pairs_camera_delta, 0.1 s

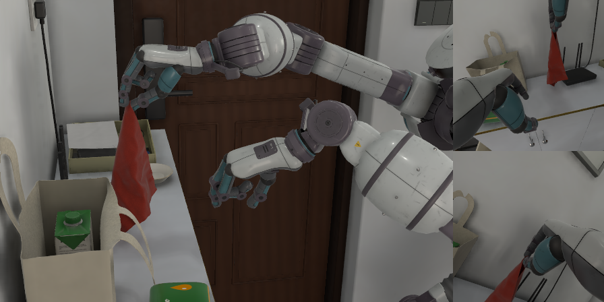R -197 -102 1298, -62 75 25, -78 -56 -28, 0, tips 22 49 151, 27 66 153, 9 56 79. L 18 95 1250, -26 74 62, 94 4 35, 34, tips 21 -21 153, 21 -95 155, 8 -54 93. Camera 1679, 1 -93 -37

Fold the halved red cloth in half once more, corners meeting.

R: position x=+21 y=-5 z=+6 rotation rx=+0.2 ry=+7.1 rz=+2.4 thumb thumb_x=+2 thumb_y=+18 thumb_z=-7 index index_x=+1 index_y=-16 index_z=-7 middle middle_x=+0 middle_y=+0 middle_z=+0 | L: position x=+15 y=-5 z=+19 rotation rx=+6.9 ry=-7.2 rz=+0.8 grip=-11 thumb thumb_x=+0 thumb_y=-9 thumb_z=+0 index index_x=+0 index_y=+5 index_z=+0 middle middle_x=+0 middle_y=+0 middle_z=+0
